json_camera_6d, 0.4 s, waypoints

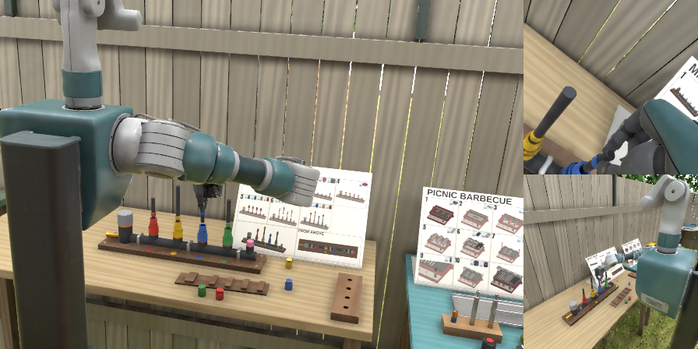R -175 96 1568, -5 94 34, 22 -32 92, 0, tips 15 38 124, 16 58 125, 7 45 62, -10 42 56, -22 42 51. Base. Camera 745, 5 -95 -30
{"arm": {"position": [-0.175, 0.096, 1.568], "rotation": [-0.975, -0.116, 0.190, 0.218, -0.322, 0.921], "gripper": 0.000, "thumb": [0.015, 0.038, 0.124], "index": [0.016, 0.058, 0.125], "middle": [0.007, 0.045, 0.062], "ring": [-0.010, 0.042, 0.056], "little": [-0.022, 0.042, 0.051]}, "base": [0.000, 0.000, 0.000]}

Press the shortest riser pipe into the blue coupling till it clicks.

{"arm": {"position": [-0.175, 0.098, 1.569], "rotation": [-0.975, -0.117, 0.190, 0.218, -0.323, 0.921], "gripper": 0.000, "thumb": [0.019, 0.065, 0.110], "index": [0.022, 0.031, 0.112], "middle": [0.007, 0.045, 0.062], "ring": [-0.010, 0.042, 0.056], "little": [-0.021, 0.042, 0.051]}, "base": [0.000, 0.000, 0.000]}
